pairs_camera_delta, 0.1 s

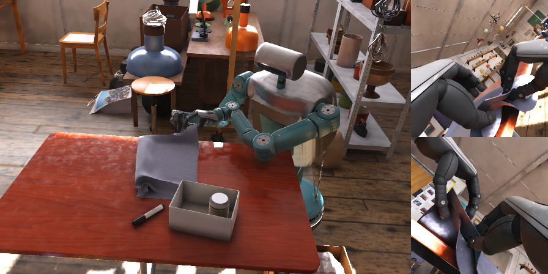R -130 -30 1787, -1 74 -67, 4 -67 -74, 0, tips 16 38 125, 21 49 125, 5 48 126. L -76 -38 1758, -68 73 8, 59 49 64, 42, tips 15 -18 125, 21 -75 125, 4 -75 125. Camera 1684, 5 -85 -52

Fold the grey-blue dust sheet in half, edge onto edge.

R: position x=-5 y=+1 z=-6 rotation rx=-0.1 ry=+0.9 rz=+0.5 thumb thumb_x=+0 thumb_y=+16 thumb_z=-6 index index_x=-1 index_y=-8 index_z=-4 middle middle_x=+0 middle_y=-5 middle_z=-3 | L: grip=+1 thumb thumb_x=+0 thumb_y=+0 thumb_z=+0 index index_x=+0 index_y=+0 index_z=+0 middle middle_x=+0 middle_y=+1 middle_z=+0
